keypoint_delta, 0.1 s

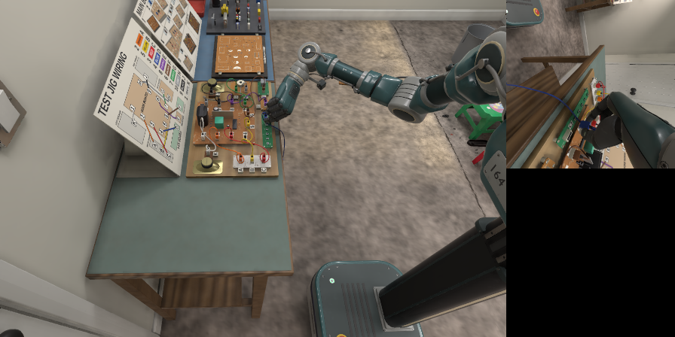R 56 709 702, -72 69 0, 3 2 -100, 4, tips 17 33 124, 17 59 126, 7 45 63, -11 43 56, -22 42 51. Base. Camera 1550, 1 82 57, 100 -1 0

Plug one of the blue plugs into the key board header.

R495502501500500496499500505t502514496i501485494m500500500r500500500l501499501 B500500500
